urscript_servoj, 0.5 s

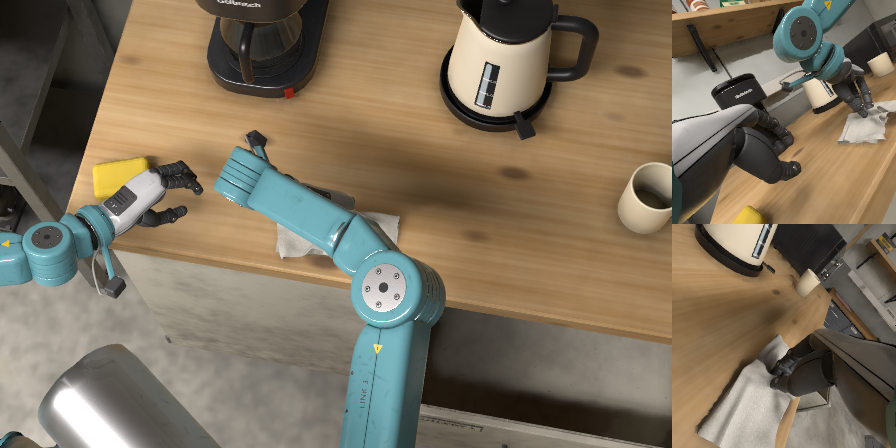R joints 117 5 -114 75 -89 106 -33, 560 -120 933, 0 -2 -100, 11 -99 2, 0, tips 16 39 125, 24 52 126, 7 51 127. L joints 101 58 -100 127 12 -34 91, 547 96 983, 40 -45 -80, -75 34 -57, 25, tips 15 -27 124, 24 -67 126, 7 -67 125. Torso joints 226. Camera -5 -269 2344, 37 9 -92, 19 -98 -2
servoj([2.0487, 0.0960, -1.9867, 1.3094, -1.5517, 1.8428, -0.5821]) # right
rq_move(255) # right
set_thumb([0.016, 0.039, 0.125]) # right
set_index([0.024, 0.052, 0.126]) # right
set_middle([0.007, 0.051, 0.127]) # right
servoj([1.7645, 1.0068, -1.7408, 2.2177, 0.2173, -0.5952, 1.5847]) # left
rq_move(188) # left
set_thumb([0.015, -0.027, 0.124]) # left
set_index([0.024, -0.067, 0.126]) # left
set_middle([0.007, -0.067, 0.125]) # left
set_torso([0.226])

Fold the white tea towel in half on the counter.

servoj([2.0678, 0.1061, -1.9705, 1.3092, -1.5375, 1.8549, -0.5985]) # right
set_thumb([0.016, 0.046, 0.122]) # right
set_index([0.023, 0.052, 0.124]) # right
set_middle([0.006, 0.049, 0.124]) # right
servoj([1.7636, 1.0062, -1.7408, 2.2171, 0.2166, -0.5954, 1.5849]) # left
set_thumb([0.015, -0.026, 0.124]) # left
set_index([0.024, -0.068, 0.125]) # left
